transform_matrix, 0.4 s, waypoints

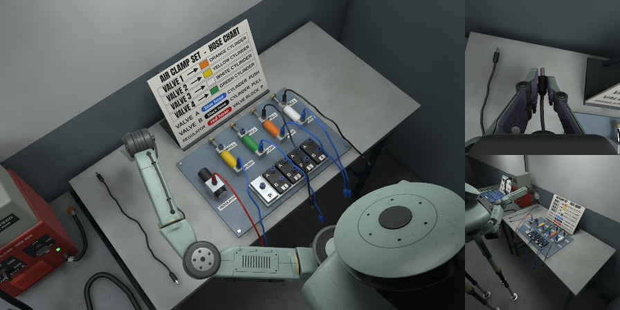R 927 164 1004, 53 -6 -85, 5 -99 11, 13. Base. Camera 134 390 2236, 38 -31 -87, -69 -72 -5
matrix: 0.846 0.055 0.531 0.927 0.103 -0.993 -0.062 0.164 0.524 0.107 -0.845 1.004; gripper: 0.013
base: 0.000 0.000 0.000

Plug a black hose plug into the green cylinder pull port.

matrix: 0.879 0.291 0.377 0.856 0.408 -0.868 -0.281 0.102 0.245 0.401 -0.883 1.041; gripper: 0.000
